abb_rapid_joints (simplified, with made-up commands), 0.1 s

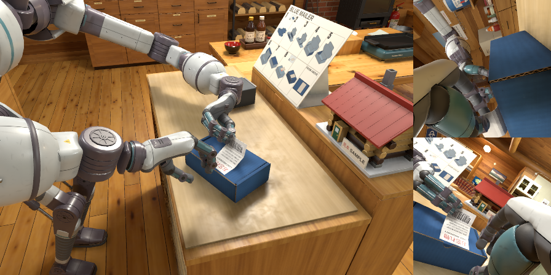R joints 32 93 -24 126 2 -13 82, 644 -362 900, 45 20 -87, 79 35 50, 30, tips 22 32 153, 30 83 155, 6 83 154. L joints 90 24 -75 82 -22 46 13, 735 -215 900, 40 -90 -16, 86 43 -27, 0, tips 21 -53 152, 30 -69 154, 6 -69 154. Torso joints 384. Base. Camera 675 -920 1388, -1 82 -57, 100 0 -1
T_ROB_R: MoveAbsJ [31.8,93.5,-24.4,126.3,1.7,-13.0,81.9], v10, fine, tool0;
T_ROB_R: g_MoveTo 30.5;
T_ROB_R: Set_thumb [21.8,32.4,153.4];
T_ROB_R: Set_index [30.0,83.2,154.6];
T_ROB_R: Set_middle [5.8,83.4,154.3];
T_ROB_L: MoveAbsJ [90.4,24.3,-75.5,82.3,-22.3,46.4,12.7], v10, fine, tool0;
T_ROB_L: g_MoveTo 0.0;
T_ROB_L: Set_thumb [21.4,-53.2,151.5];
T_ROB_L: Set_index [29.9,-69.1,153.6];
T_ROB_L: Set_middle [5.6,-68.6,153.6];
Set_torso [384.3];
Set_base [0.0,0.0,0.0];

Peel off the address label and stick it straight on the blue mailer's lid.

T_ROB_R: g_MoveTo 30.6;
T_ROB_R: Set_thumb [21.6,31.9,153.2];
T_ROB_R: Set_index [29.9,83.2,154.6];
T_ROB_R: Set_middle [5.8,83.5,154.3];
T_ROB_L: MoveAbsJ [90.7,24.4,-75.8,82.4,-22.6,46.2,13.0], v20, fine, tool0;
T_ROB_L: Set_thumb [21.5,-62.5,148.4];
T_ROB_L: Set_index [29.5,-62.0,151.1];
T_ROB_L: Set_middle [6.0,-64.5,151.6];
Set_base [0.0,-0.1,0.0];
